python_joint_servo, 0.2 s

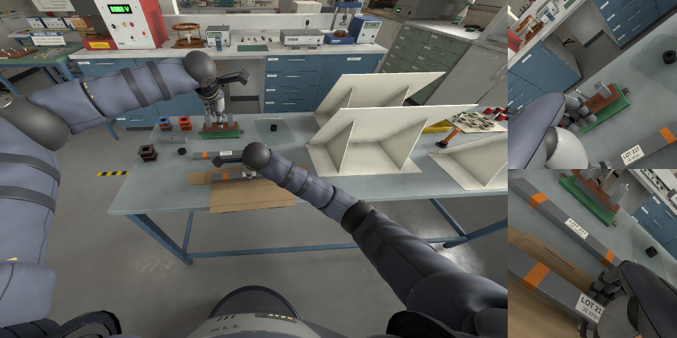R joints 49 11 -59 100 18 -94 55, 543 20 18, 0 -1 -100, 99 12 0, 27, tips 15 25 124, 21 67 126, 4 68 125, -14 68 122, -27 63 109. L joints 99 29 -92 85 -115 76 -116, 658 117 181, 0 0 -100, -100 -9 0, 54, tips 15 -13 124, 21 -81 125, 4 -82 125, -12 -82 122, -28 -84 109. Torso joints 670. Base. Head 0 49. Camera 128 0 519, 66 0 -75, 0 -100 0
right.servo_j([0.854, 0.194, -1.027, 1.750, 0.314, -1.634, 0.955])
right.gripper.move(0.027)
right.move_thumb(0.015, 0.025, 0.124)
right.move_index(0.021, 0.067, 0.126)
right.move_middle(0.004, 0.068, 0.125)
right.move_ring(-0.014, 0.068, 0.122)
right.move_little(-0.027, 0.063, 0.109)
left.servo_j([1.727, 0.509, -1.600, 1.486, -2.010, 1.325, -2.019])
left.gripper.move(0.054)
left.move_thumb(0.015, -0.013, 0.124)
left.move_index(0.021, -0.081, 0.125)
left.move_middle(0.004, -0.082, 0.125)
left.move_ring(-0.012, -0.082, 0.122)
left.move_little(-0.028, -0.084, 0.109)
torso.move(0.670)
base.move(0.000, 0.000, 0.000)
head.move(0.000, 0.850)

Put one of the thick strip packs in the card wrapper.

right.servo_j([0.851, 0.195, -1.029, 1.751, 0.314, -1.634, 0.956])
right.gripper.move(0.033)
right.move_thumb(0.015, 0.021, 0.124)
right.move_index(0.021, 0.071, 0.126)
right.move_middle(0.004, 0.071, 0.125)
right.move_ring(-0.014, 0.072, 0.122)
right.move_little(-0.027, 0.068, 0.109)
left.move_little(-0.028, -0.084, 0.110)
